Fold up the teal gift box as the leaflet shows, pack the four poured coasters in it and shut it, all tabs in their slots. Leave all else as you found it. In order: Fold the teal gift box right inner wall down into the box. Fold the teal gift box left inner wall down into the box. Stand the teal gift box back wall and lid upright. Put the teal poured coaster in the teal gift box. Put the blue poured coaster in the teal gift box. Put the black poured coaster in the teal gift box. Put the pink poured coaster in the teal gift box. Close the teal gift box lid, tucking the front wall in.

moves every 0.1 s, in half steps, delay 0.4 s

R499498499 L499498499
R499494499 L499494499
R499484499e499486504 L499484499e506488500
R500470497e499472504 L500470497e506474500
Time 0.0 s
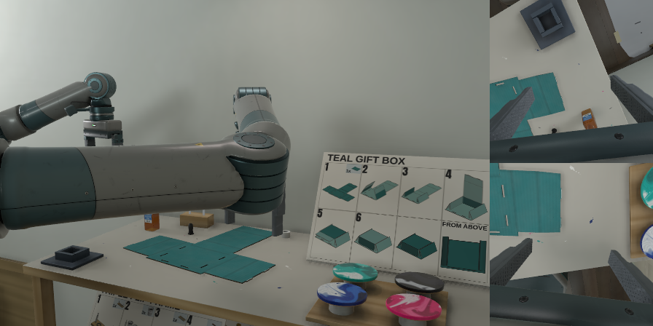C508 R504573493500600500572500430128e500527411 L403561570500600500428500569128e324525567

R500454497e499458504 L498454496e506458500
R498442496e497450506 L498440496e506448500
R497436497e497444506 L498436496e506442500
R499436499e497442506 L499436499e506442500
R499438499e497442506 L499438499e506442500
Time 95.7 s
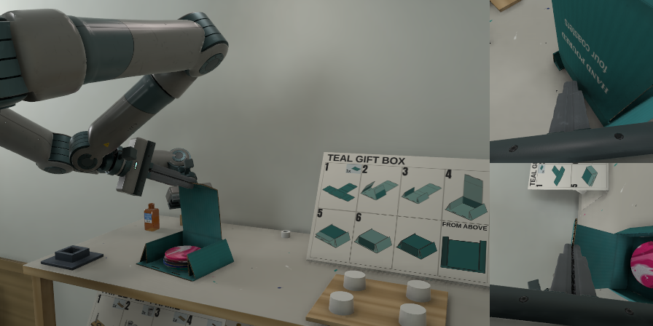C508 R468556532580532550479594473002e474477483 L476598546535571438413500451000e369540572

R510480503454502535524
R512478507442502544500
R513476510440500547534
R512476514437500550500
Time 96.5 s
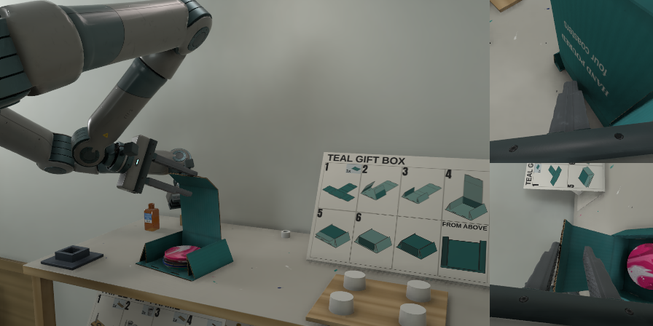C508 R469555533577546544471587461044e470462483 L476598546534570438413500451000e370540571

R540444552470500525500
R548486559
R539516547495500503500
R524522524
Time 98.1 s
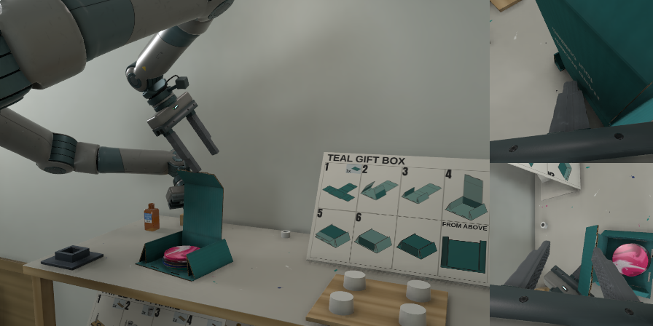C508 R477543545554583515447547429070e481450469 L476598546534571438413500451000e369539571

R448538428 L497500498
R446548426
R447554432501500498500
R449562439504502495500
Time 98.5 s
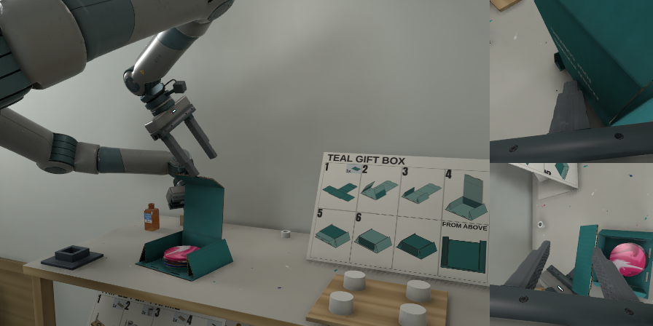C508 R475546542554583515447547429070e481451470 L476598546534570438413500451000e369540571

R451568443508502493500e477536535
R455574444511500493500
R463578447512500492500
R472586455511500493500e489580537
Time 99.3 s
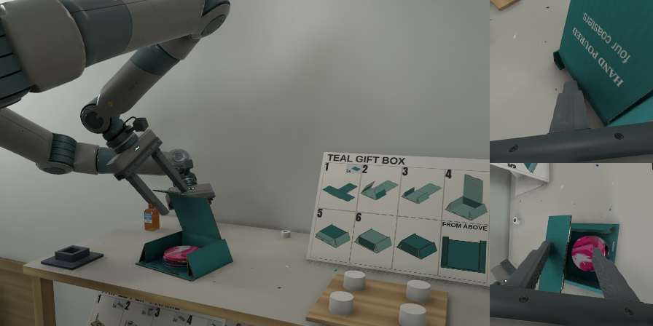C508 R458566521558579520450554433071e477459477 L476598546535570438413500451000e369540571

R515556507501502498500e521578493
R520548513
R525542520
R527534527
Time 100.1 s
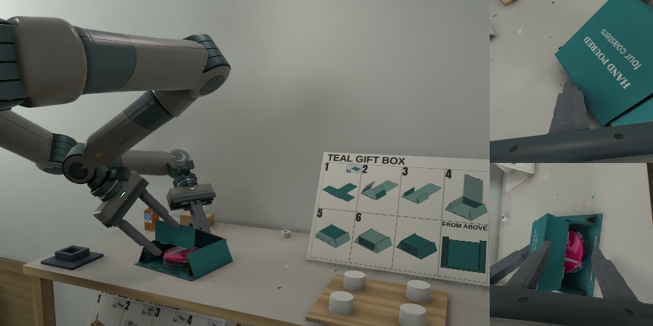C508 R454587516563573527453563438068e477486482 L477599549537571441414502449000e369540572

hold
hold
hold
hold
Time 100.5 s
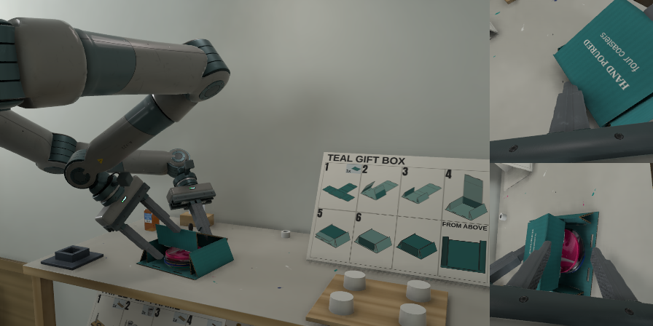C508 R455589518563573526453563438067e477488483 L477599550538572441415502448000e369540572

hold
hold
hold
hold
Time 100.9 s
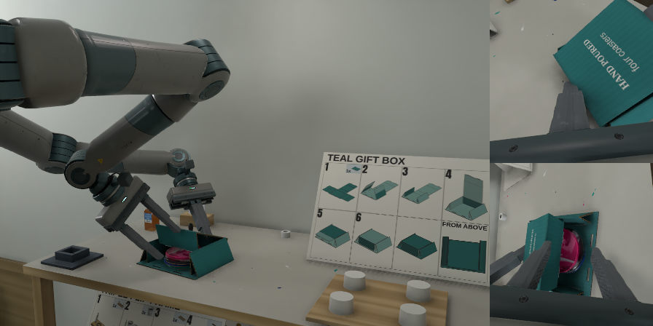C508 R455589518563573526453563438067e477488483 L477599550537572441415502448000e369539572

hold
hold
hold
hold
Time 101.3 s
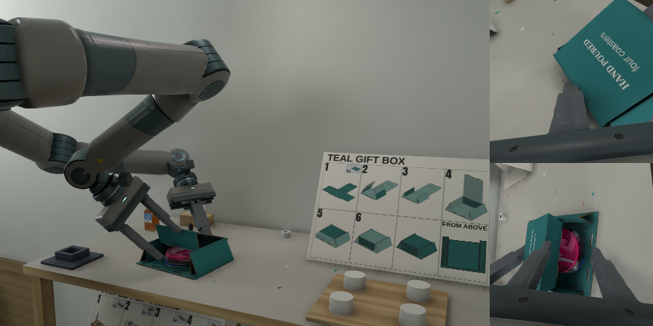C508 R455589518563573526453563438067e477488483 L477599550537572441415502448000e369539572

hold
hold
hold
hold
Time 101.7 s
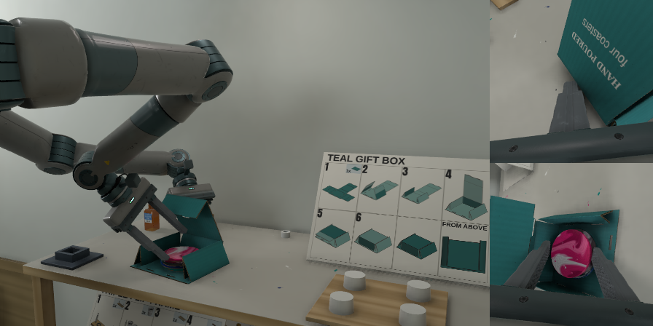C508 R458591521563573525453562437070e478488482 L476598546535571438413500451000e369540572

hold
hold
R489490481
R477482464498496499503
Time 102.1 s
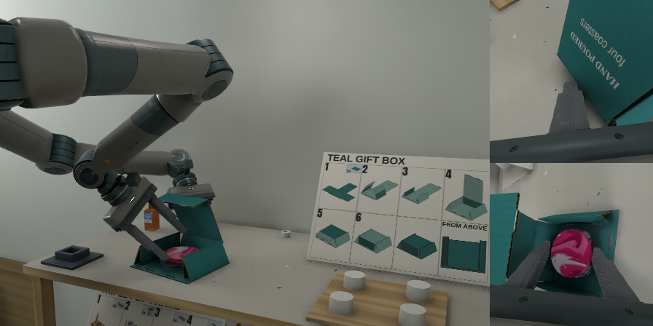C508 R458590521562574525453561437070e478488481 L476598546535570438413500451000e369540572

R466480450492482494500
R461482449484466488506
R465490457477450481500e486500512
R474494469472438478505e488502508
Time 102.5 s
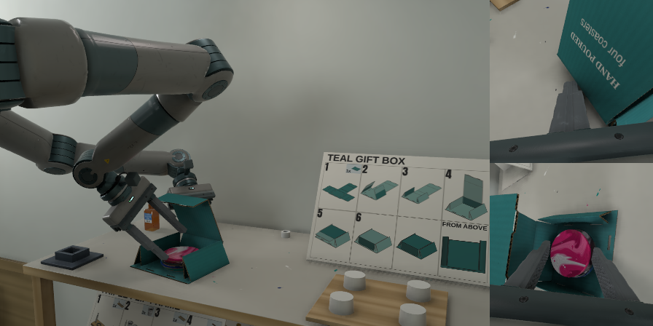C508 R457590519562574525453561437071e478488481 L476598546534570438413500451000e369540572

R479500475469432475500e503514500
R483500479467430474505e500506500
R481502479467430474500e505510497
R482500481467430474506e501496498 Le504494501
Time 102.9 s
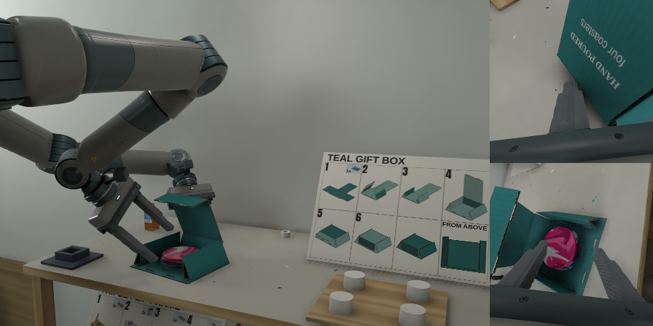C508 R452587512562572530468559426079e475486483 L476598546534570438413500451000e369540571

R482502481467430474500e511500493
R486502486467430474506e517496488
R491510495468430472500e533512478 Le507498498
R501516508471430469500e541516471
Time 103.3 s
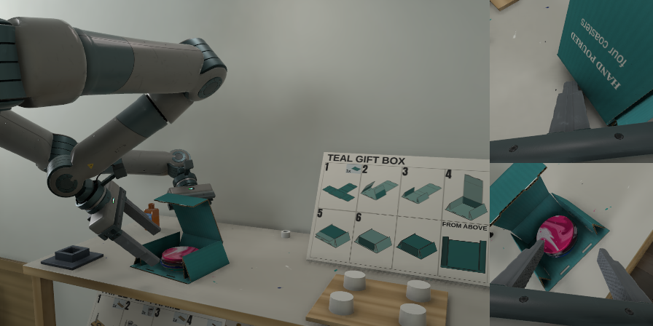C508 R448588508557570543516542411096e475487484 L476598546534570438413500451000e369540571

R513526523475436470500e541514471
R521534532477444474500e541514468
R524538537485462483500e541526464
R525540536492480491506e544542461
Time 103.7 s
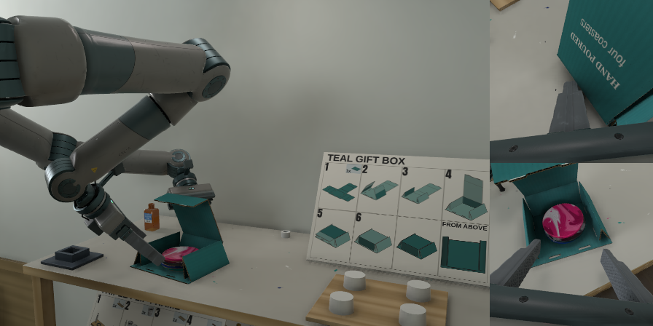C508 R446589507548570552557519420101e477488482 L476598546534570438413500451000e369539572

R524538531e532542469
R522534527500498500496
R512522517
hold
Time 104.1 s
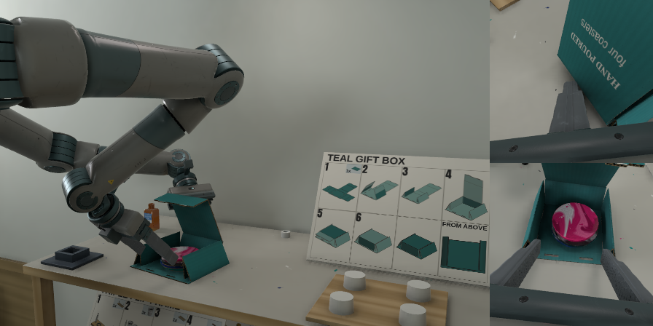C508 R449594512542570557579502439101e484491478 L476598546535570438413500451000e369539572

R500502500
hold
hold
hold
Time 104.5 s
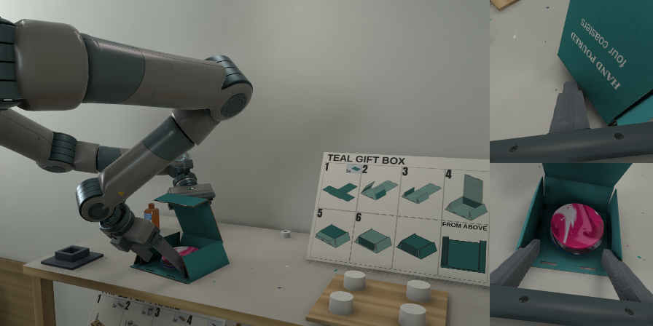C508 R453600517541571557581500442104e488497474 L476598546534570438413500451000e369539572

hold
R500494497500500500508
R499492494500500500517
hold
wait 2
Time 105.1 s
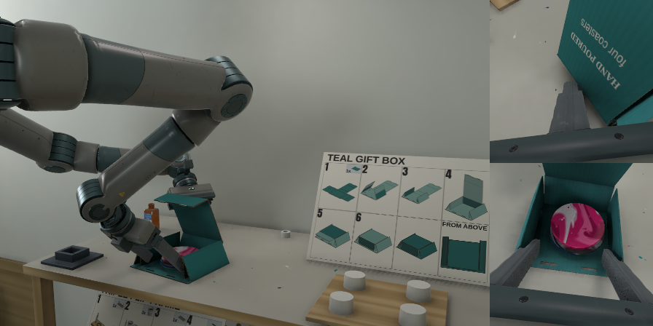C508 R453601518541571557581500442104e488497474 L476598546534570438413500451000e369539572

hold
L495496493
L490494490500498500500
L487494484
L485492483
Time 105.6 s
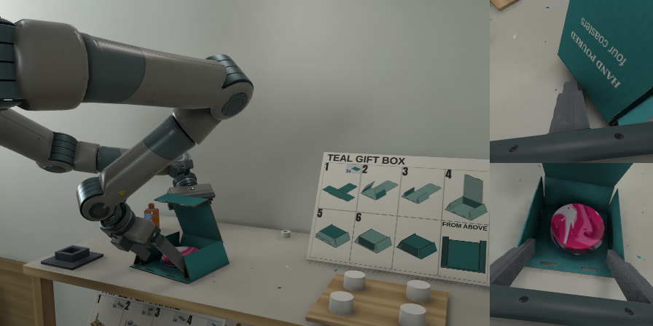C508 R453600517541571557581500442119e488496474 L476598546534570438413500451000e369539572

L484492482
L484494482500498500500
L482494481
L481494482
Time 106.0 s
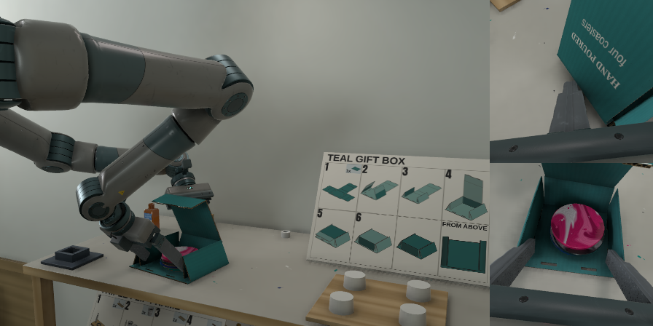C508 R452600517541571557581500442119e488496474 L475597545535571438413500450000e368539572

hold
hold
hold
hold
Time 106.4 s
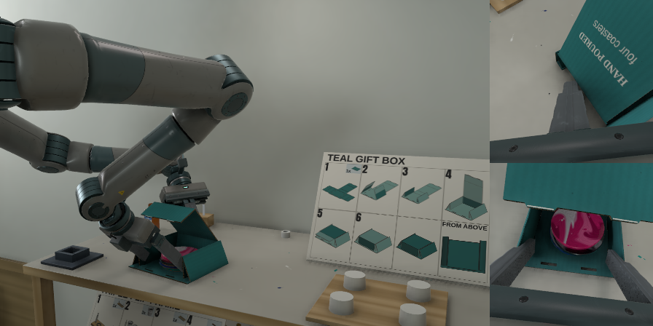C508 R452600517541571558582500442119e488496474 L472596543536571439414501449000e364539573

L493498487
L489498481
R503500500 L489498481
R503502500
R503506500
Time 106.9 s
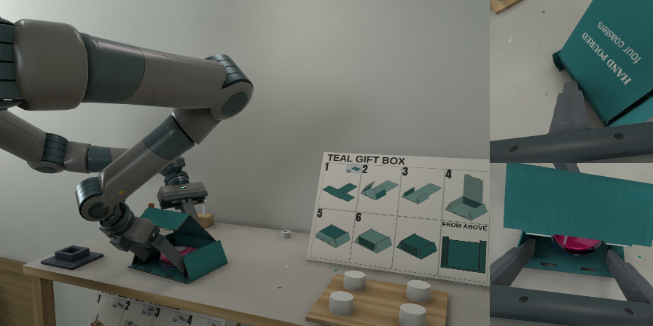C508 R452600517541571558582500442119e488496474 L471596542537571439414501449000e362539574

R503508500501502498497
R503512500
R500516500500500500497
R501514498
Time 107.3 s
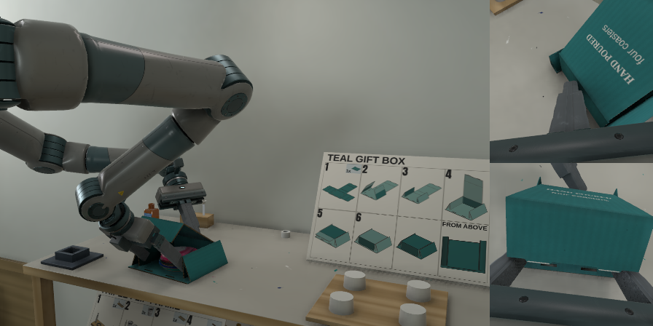C508 R452600517541571558581500442119e488496474 L470596540537571439414501449000e361540574

R501512498 L500498497
hold
R502512497498502499497
hold
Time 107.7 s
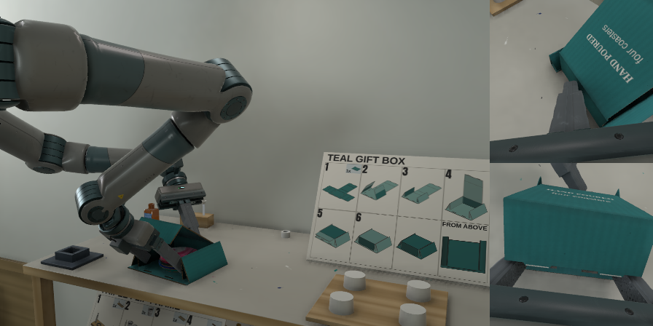C508 R452601517541570558581501442113e488498474 L470596540536570439414500449000e361540574

hold
R504508498
hold
hold
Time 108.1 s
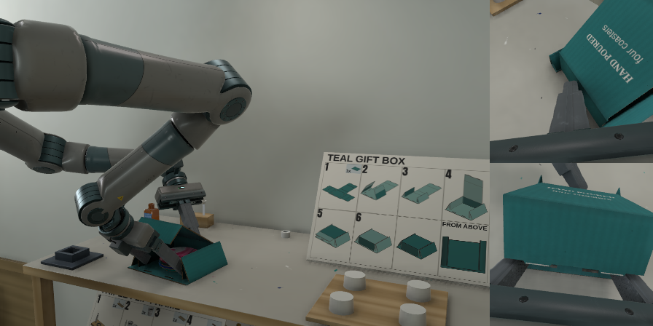C508 R452602517541570558581501442110e488499474 L470596540536571439414500449000e361540574

R501500498500500500500
hold
hold
hold
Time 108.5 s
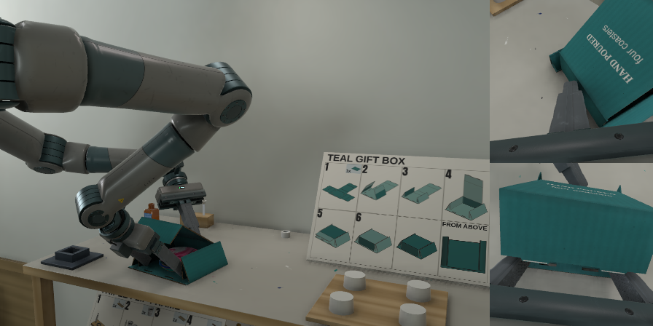C508 R453603517542570558581500441110e487500474 L470596540536570439414500449000e361540574

R491496485500500500495 L499480502
R481494472500500500470 L499460504
R468492457 L500434500
R464490449500500500467 L494422488
R466490450 L483422464
R472492455500500500468 L473428440
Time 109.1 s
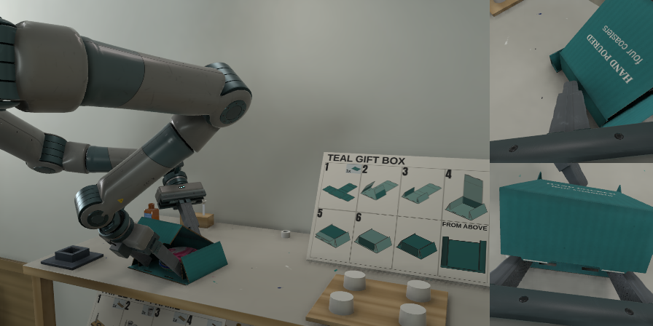C508 R452603516542570558581500442090e487500474 L470595540536570439414500449000e361540574

R477494464 L465438429
R480496471500500500491 L459446424500500500500
R485496478 L456450424
R488498483 L455454428
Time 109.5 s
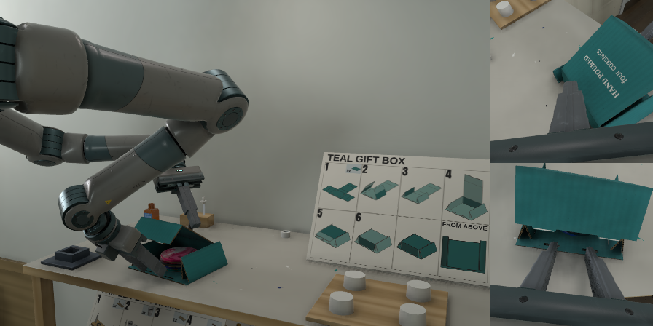C508 R446602508541570558581500442032e486503475 L469583537536571439414500449000e360535577

L460480440e481494508
L469510455
L476536466
L480548471
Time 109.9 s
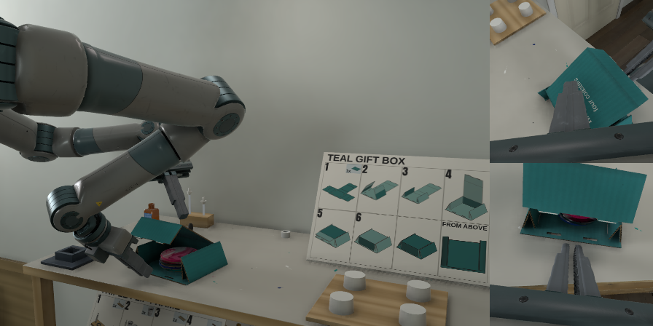C508 R443601504541570558581500442008e484506476 L462573525536571440414501449000e355532579

R502500501 L480556474
R505500507 L480558477
R510500510 L482552481
R513498516 L485540483
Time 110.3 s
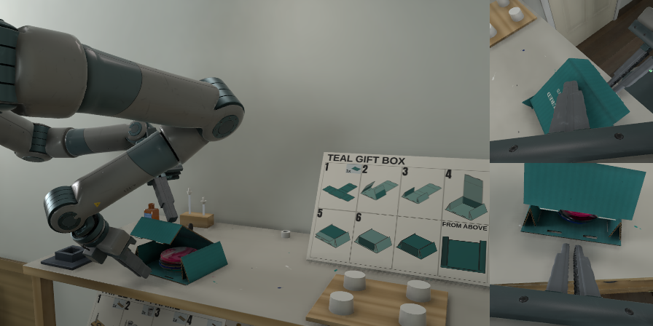C508 R443601503541570558581500442008e484507476 L457575518536571439414501449000e351532580

R513498516 L489524488
R513496518 L493512492
R515492520 L493510492500500503500
R517492521
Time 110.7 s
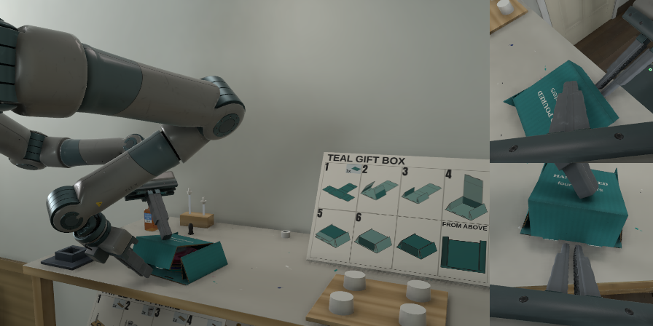C508 R444601505541570558581500442008e484506476 L454585514536571439414500449000e348538578

R513490516
hold
hold
hold
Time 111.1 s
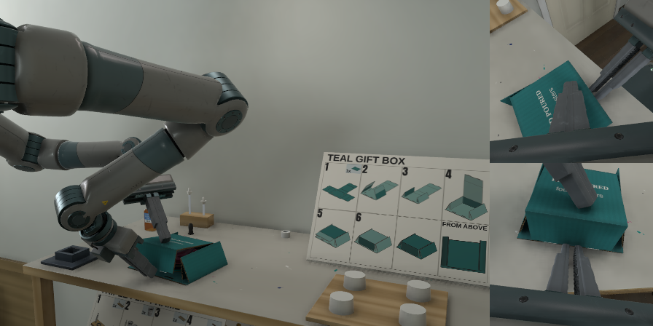C508 R446602507541572557581500442008e486504475 L454585514537570439414501449000e347539578

hold
hold
R498500496 L501502498
R497502495 L501508498
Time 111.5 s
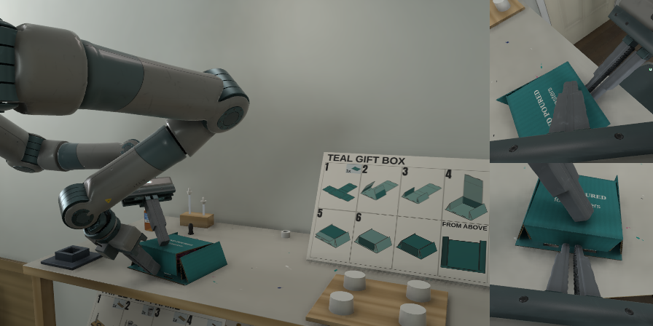C508 R447601509541571558581500442008e486503474 L453587513536571439414500449000e347539577

L501510498
R498500496 L502510497
R500500497 L501508496
L501508496
R501500498 L500506497
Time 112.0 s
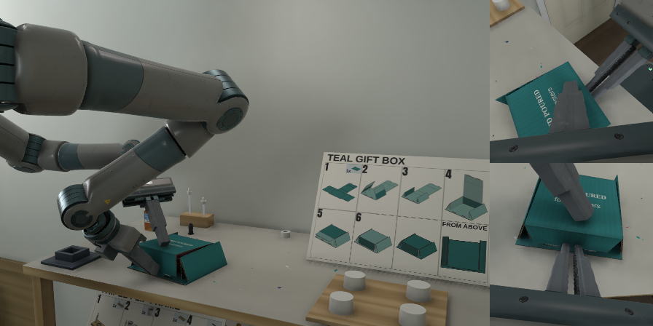C508 R447602509541570558581500442008e486503475 L453588513536571439414500449000e347540577

R503500500 L500508497
R504500501
R505500504e499490502
L500510497
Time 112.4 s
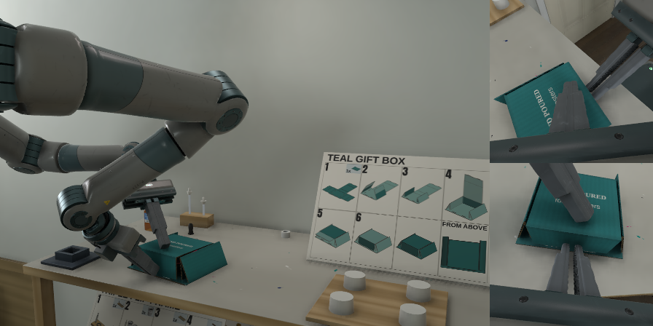C508 R446602509541570558581500442008e486504475 L453589513536571439414500449000e347540577

R505498504 L500512497
R504500501 L498516496
R503500500 L498520496
L498522496
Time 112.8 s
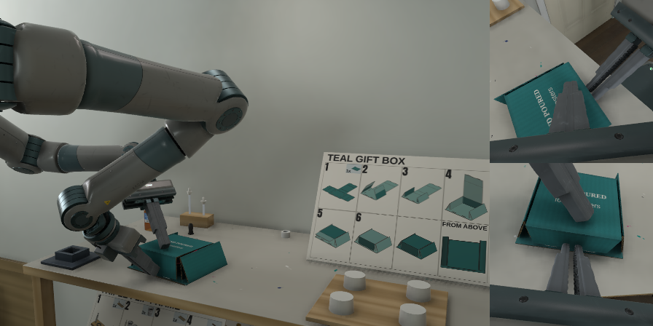C508 R447602509541571558581500442008e486503475 L453589513536570439414500449000e347540577

R501500498 L498524496
L498526496
hold
R501498498
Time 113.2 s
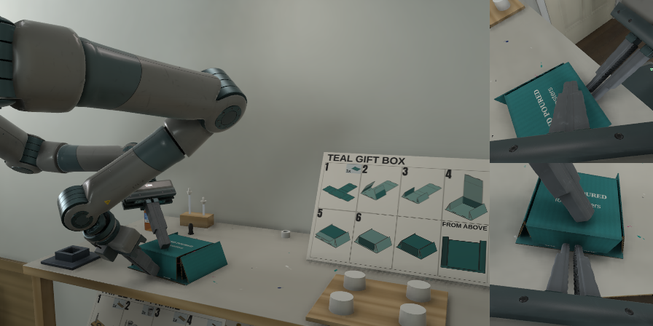C508 R447602509541571558581500442008e485503475 L453589513537570439414501449000e347540576

hold
hold
L497526495
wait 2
R503500500
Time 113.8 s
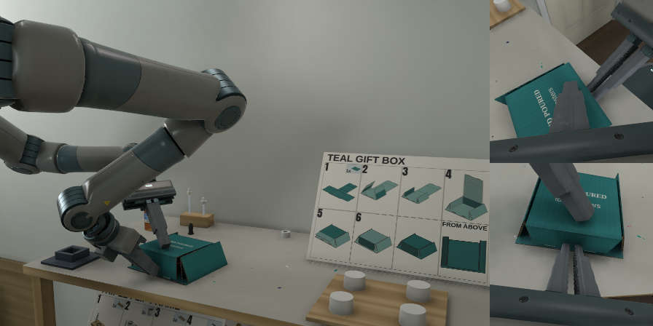C508 R447602509541570558581500442008e485503475 L454589513537569438414501449000e347541576

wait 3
R503498500 L497520495
R504498501 L497514495
L497512495
R505498504 L495510493
R503498505
R505498507
R507498508
hold
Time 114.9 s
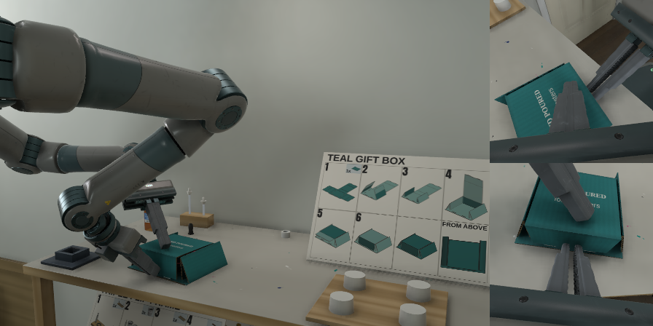C508 R447602509541571558581500442008e486503475 L454589513537570439414501449000e347540576

R508498509
R508498509 L494510495
hold
L497508495
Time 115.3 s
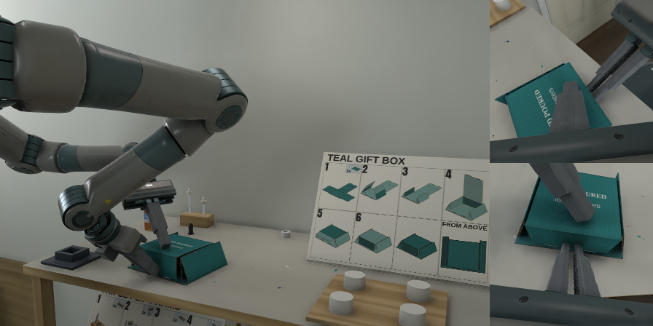C508 R447602509541571557581500442008e486503475 L454589513537570439414501449000e347540576

R503498500 L497510495
L495514493
R501500498 L495518493
R500502497 L494522495
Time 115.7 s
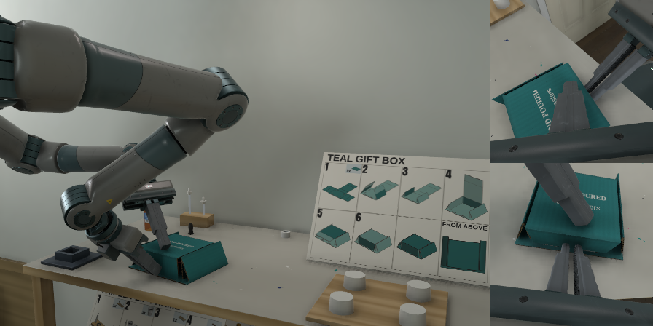C508 R447602510541571557581500442008e486502475 L453590513537570439414501449000e347540576

hold
L495522496
hold
hold
hold
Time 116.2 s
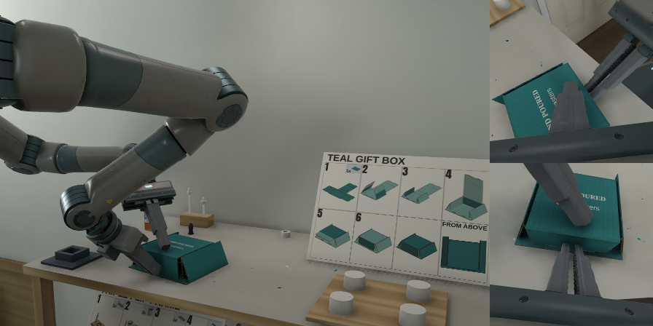C508 R448602510541571558581500442008e486502475 L453590513537570439414501449000e346541576

R486488476500500500504
R474476456499500502533 L497520498
R481458444495500503500 L497508498
R501444447489502507530 L496494499505500504514
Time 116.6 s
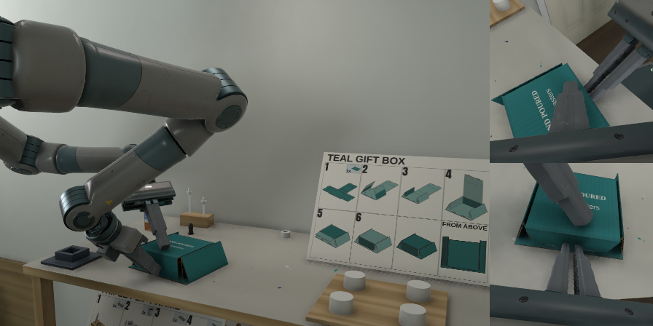C508 R447602510541570558581500442008e486503475 L453590513537569438414501449000e346541576

R523432452484502510500 L493474505503500502510
R536424452479502517522e586412415 L490452513502500501524e501486508
R550416450474500520500e613410368 L478424528503500500500e482456526
R561412452471500523517e612390343 L462410541504500501536
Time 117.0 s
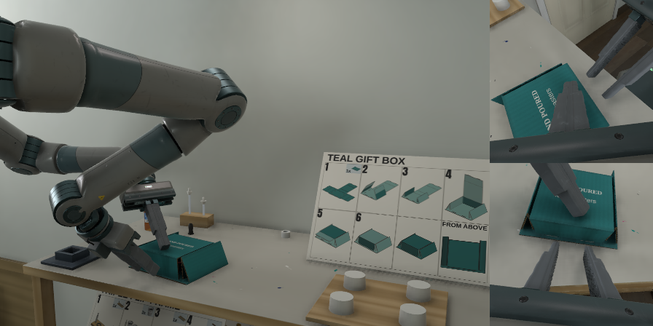C508 R444598503540572556581500442056e485503475 L453590513537570438414500449000e346541576

R565412460473500522500e584368352 L452410564512500502500
R556420468474500520506 L447418583517500501525
R540438478479500517500 L446432600524500501500
R526454487486500512500 L447440606527500501520
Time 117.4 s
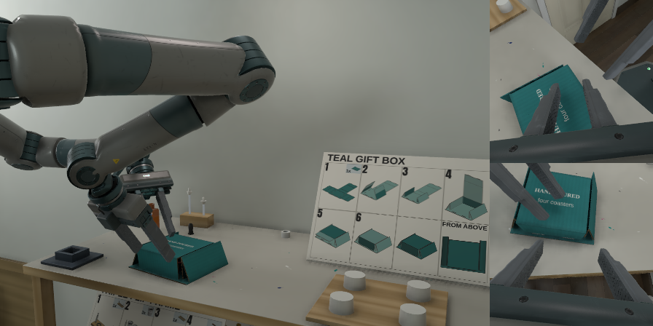C508 R451585495534582546581500441106e498489463 L451581517536571439414500449053e345538578

R512476492492500507500 L449448600527500501500
L454452586526500500506
L465464564520500501500
L475476541514500501500
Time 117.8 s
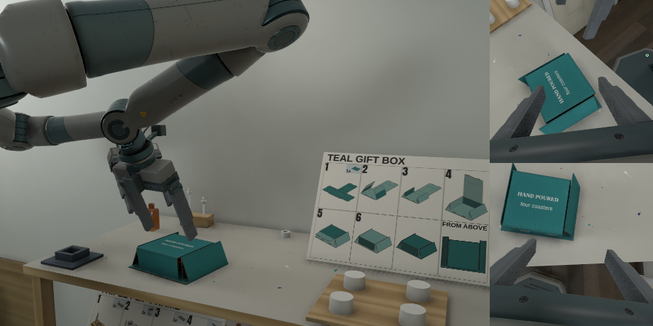C508 R460574490525591534581500441115e510467441 L443569529536576446414505449089e336525584

L485488519
hold
hold
R500498497
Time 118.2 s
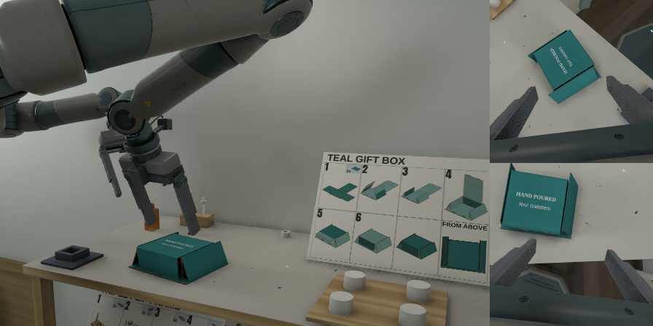C508 R462571490522592531581500441115e510463437 L434561546536584459414512450115e327516587

hold
R500498497
hold
hold
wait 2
